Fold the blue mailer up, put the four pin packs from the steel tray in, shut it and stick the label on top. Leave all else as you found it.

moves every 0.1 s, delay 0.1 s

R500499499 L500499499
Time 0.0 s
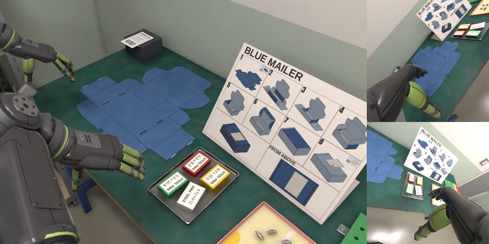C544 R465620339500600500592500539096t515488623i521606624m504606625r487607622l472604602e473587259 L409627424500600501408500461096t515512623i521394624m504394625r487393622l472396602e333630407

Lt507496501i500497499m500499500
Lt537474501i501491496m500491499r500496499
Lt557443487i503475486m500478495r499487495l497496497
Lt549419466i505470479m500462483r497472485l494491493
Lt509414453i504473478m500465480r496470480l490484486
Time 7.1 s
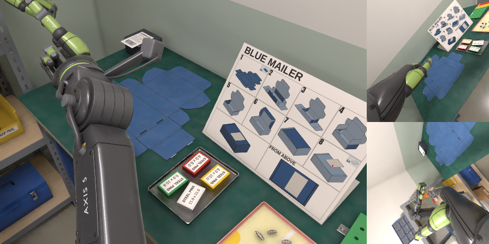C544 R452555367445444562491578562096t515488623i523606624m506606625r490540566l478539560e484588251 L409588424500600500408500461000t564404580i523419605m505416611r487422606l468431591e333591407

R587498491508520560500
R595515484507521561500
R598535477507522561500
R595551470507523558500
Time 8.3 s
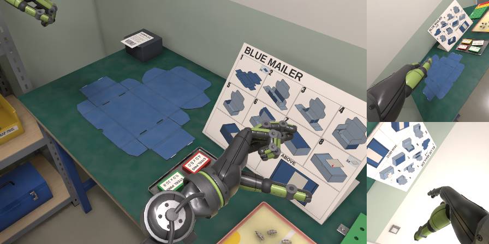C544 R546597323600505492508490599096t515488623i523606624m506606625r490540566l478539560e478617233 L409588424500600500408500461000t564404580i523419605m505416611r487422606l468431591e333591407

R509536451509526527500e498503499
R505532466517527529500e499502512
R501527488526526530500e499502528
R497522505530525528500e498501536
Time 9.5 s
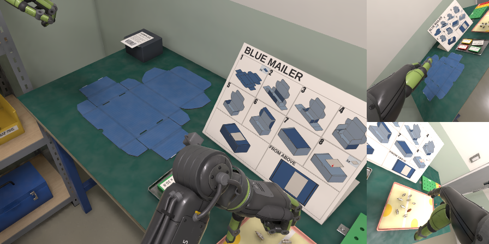C544 R536632319507599487596497529096t515488623i523606624m506606625r490540566l478539560e473619258 L409588424500600500408500461000t564404580i523419605m505416611r487422606l468431591e333591407

R486506513507509511500
R489503511506506508500
R492502508504504505500
R495501504502502503500
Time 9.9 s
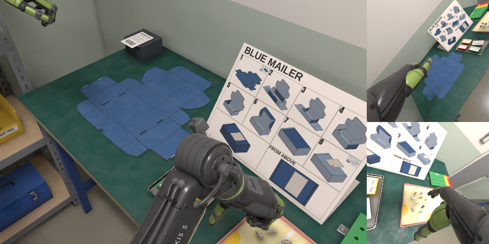C544 R530635326491600498598509518096t515488623i523606624m506606625r490540566l478539560e470618265 L409588424500600500408500461000t564404580i523419605m505416611r487422606l468431591e333591407

hold
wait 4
R499498498
R499498497
hold
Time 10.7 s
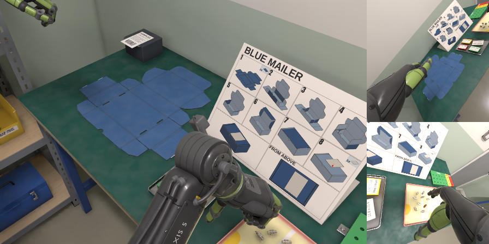C544 R529635327489599499598511517096t515488623i523606624m506606625r490540566l478539560e470618266 L409588424500600500408500461000t564404580i523419605m505416611r487422606l468431591e333591407

hold
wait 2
L499501501500499499500
L499506507499496499500
L499512514497493498500e500515498
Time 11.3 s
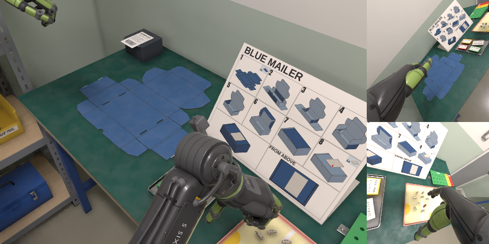C544 R529635326489599499598511517096t515488623i523606624m506606625r490540566l478539560e470618266 L409588425501600500408501461000t564404580i523419605m505416611r487422606l468431591e333591407

L499519519496491497500e504521498
L500527523495490497500e506527497
L503535524494488497500e507531495
R500498499 L509541524494488497500e512535494
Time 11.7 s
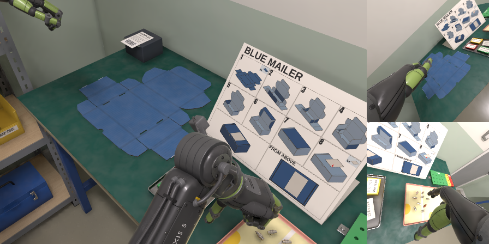C544 R529635326489599499598511517096t515488623i523606624m506606625r490540566l478539560e470618266 L409597433504600495414501450000t564404580i523419605m505416611r487422606l468431591e334600406

L516548521493488497500e519537494
L524553516493489498500e526540492
L534555509494492499500e534540491
L545554500496494501500e542537490
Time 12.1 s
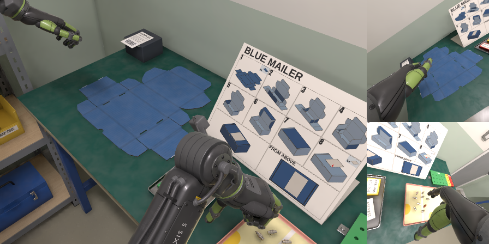C544 R529635326489599499598511517096t515488623i523606624m506606625r490540566l478539560e470618266 L416618442510598485424497435000t564404580i523419605m505416611r487422606l468431591e342615403

L555551491497496502500e548533489
L563543482499499502500e552527487
L569533475502502501500e555520486
L572522469505504501500e556513485
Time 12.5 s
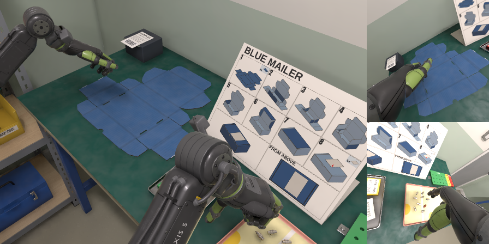C544 R529635326489599499598511517096t515488623i523606624m506606625r490540566l478539560e470618266 L439640439508597479428491431000t564404580i523419605m505416611r487422606l468431591e362629399

L571512464507506501500e555507484
L568502462509507500500e552501484
L562494462510506500500e547497484
L553489464511506499500
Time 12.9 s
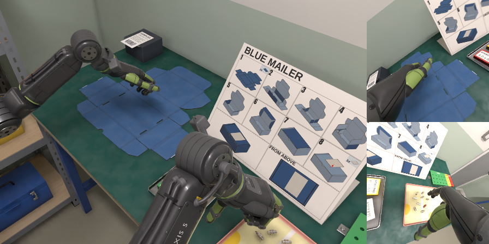C544 R529635326489599499598511517096t515488623i523606624m506606625r490540566l478539560e470618266 L473646424504599489422497438000t564404580i523419605m505416611r487422606l468431591e390632391

L544486468510506498500
L534486474508505498500
L524488481506503499500
L513493489504502499500
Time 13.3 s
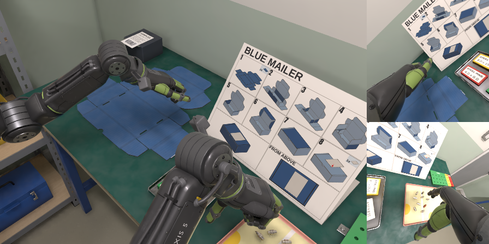C544 R529635326489599499598511517096t515488623i523606624m506606625r490540566l478539560e470618266 L489642413505600501417505444000t564404580i523419605m505416611r487422606l468431591e400630387

L505496495
L500498498
hold
hold
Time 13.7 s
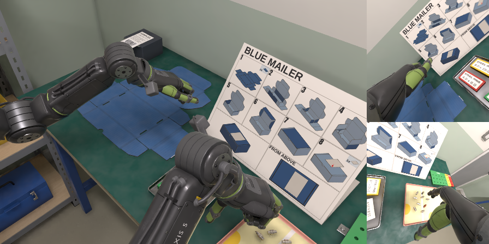C544 R529635326489599499598511517096t515488623i523606624m506606625r490540566l478539560e470618266 L493640411506600504416507445000t564404580i523419605m505416611r487422606l468431591e403629385

hold
hold
L499498498
L498497498
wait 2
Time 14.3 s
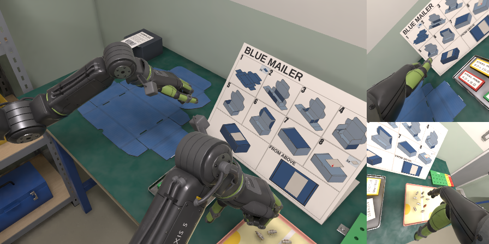C544 R529635326489599499598511517096t515488623i523606624m506606625r490540566l478539560e470618266 L493640411506600504417507445000t564404580i523419605m505416611r487422606l468431591e403629385

hold
B501502503
B505508514
B510516530
B515525546
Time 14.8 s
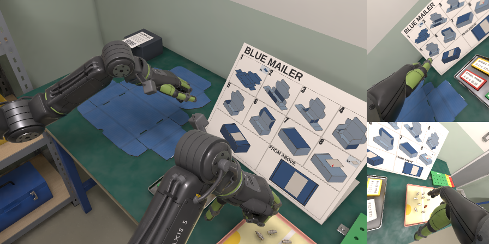C544 R529635329489599499598511519096t515488623i523606624m506606625r490540566l478539560e470618269 L491640413506600505417507444000t564404580i523419605m505416611r487422606l468431591e401629387

B519532558
B521537566
L498499500 B522539569
B522538568
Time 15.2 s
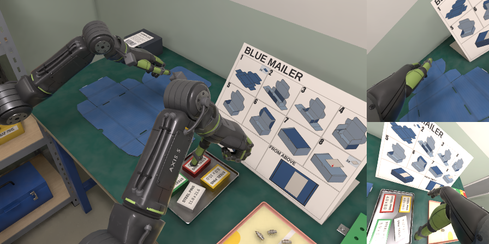C544 R518635376490599496592511537096t515488623i523606624m506606625r490540566l478539560e472618309 L465640451505600505429507429000t564404580i523419605m505416611r487422606l468431591e379629410

B520534562
B516528552
B512521538
B507512521
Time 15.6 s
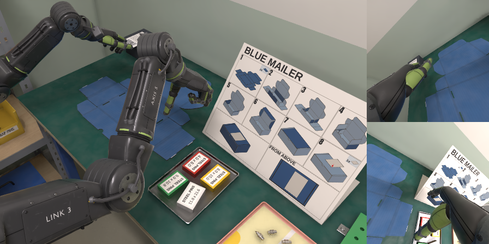C544 R502635412491599495585511551096t515488623i523606624m506606625r490540566l478539560e469618334 L438640478504600506442507419000t564404580i523419605m505416611r487422606l468431591e363629421

hold
hold
hold
hold
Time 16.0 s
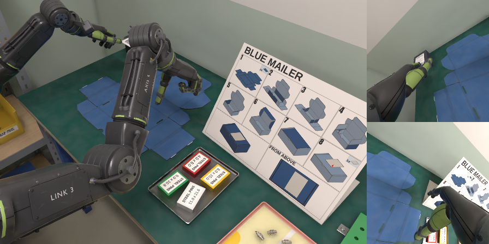C544 R498635419491599495583511554096t515488623i523606624m506606625r490540566l478539560e467618340 L432640482504600506445507417000t564404580i523419605m505416611r487422606l468431591e359629424

hold
hold
hold
hold
